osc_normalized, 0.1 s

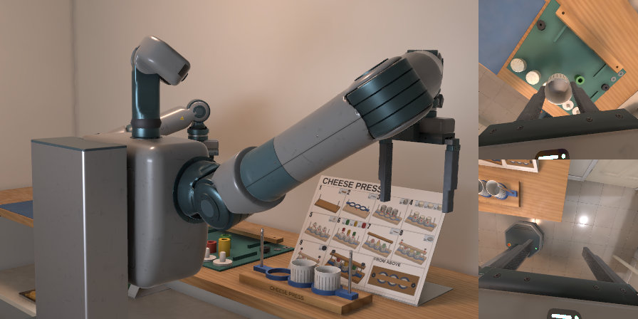R 352 -481 331, 0 0 -100, 0 -100 0, 128. L 585 448 189, 1 1 -100, 76 -65 0, 64. Base. Camera -814 -1181 592, 69 71 -14, 72 -70 1

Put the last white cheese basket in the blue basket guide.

[0.001, -0.002, -0.001, 0.000, 0.000, 0.000, -1.00, -0.021, -0.135, 0.069, 0.000, 0.000, 0.000, 0.15, 0.000, 0.000, 0.000]
